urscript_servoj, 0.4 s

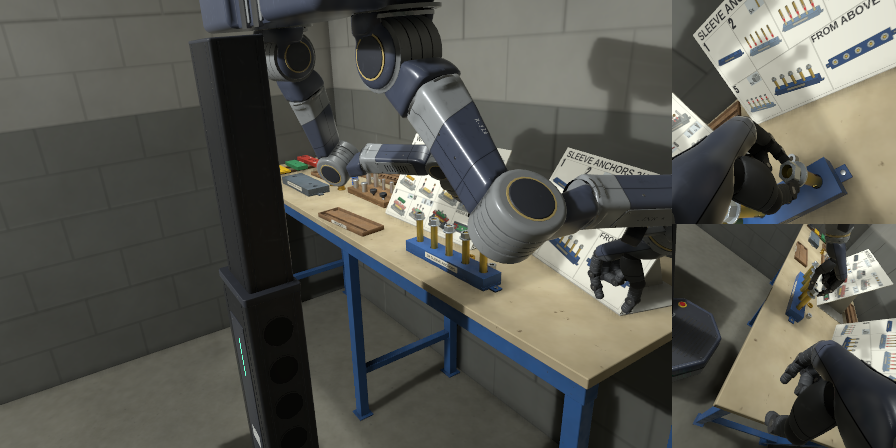R joints 84 50 -80 67 86 -90 -102, 376 -406 143, 0 0 -100, 14 99 0, 23, tips 16 20 124, 15 73 125, 7 43 74, -10 41 66, -21 39 60. L joints 6 27 -73 85 -9 -80 71, 434 -46 125, 0 1 -100, -100 -4 0, 9, tips 15 -29 124, 16 -63 125, 7 -44 69, -10 -40 61, -21 -40 55. Torso joints 809. Base. Camera -359 -833 595, 42 83 -35, 87 -48 -8
servoj([1.4714, 0.8793, -1.3938, 1.1774, 1.4985, -1.5759, -1.7844]) # right
rq_move(193) # right
set_thumb([0.016, 0.020, 0.124]) # right
set_index([0.015, 0.073, 0.125]) # right
set_middle([0.007, 0.043, 0.074]) # right
set_ring([-0.010, 0.041, 0.066]) # right
set_little([-0.021, 0.039, 0.060]) # right
servoj([0.1043, 0.4713, -1.2765, 1.4836, -0.1586, -1.4023, 1.2339]) # left
rq_move(230) # left
set_thumb([0.015, -0.029, 0.124]) # left
set_index([0.016, -0.063, 0.125]) # left
set_middle([0.007, -0.044, 0.069]) # left
set_ring([-0.010, -0.040, 0.061]) # left
set_little([-0.021, -0.040, 0.055]) # left
set_torso([0.809])
set_base([0.000, 0.000, 0.0000])

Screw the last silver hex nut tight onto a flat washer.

servoj([1.4693, 0.8803, -1.3928, 1.1751, 1.4994, -1.5762, -1.7848]) # right
rq_move(194) # right
servoj([0.4628, 0.5386, -1.5115, 1.5571, 0.2348, -1.0187, 0.5120]) # left
rq_move(255) # left
set_thumb([0.016, -0.040, 0.121]) # left
set_index([0.017, -0.052, 0.122]) # left
set_middle([0.007, -0.044, 0.065]) # left
set_ring([-0.010, -0.041, 0.057]) # left
set_little([-0.021, -0.041, 0.053]) # left
set_base([0.000, 0.000, -0.0002])
